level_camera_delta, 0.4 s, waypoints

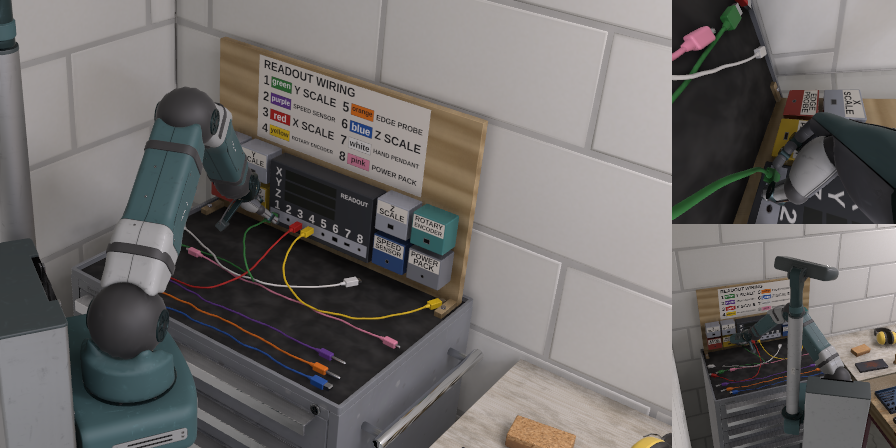R -85 1043 1941, 58 73 36, -49 -4 87, 15, tips 12 11 125, 19 43 117, 5 40 64. Base. Camera 1118, 3 48 88, 100 -6 0

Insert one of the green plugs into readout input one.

R498501495496501502498t501503499i501500500m500500501 B500500500
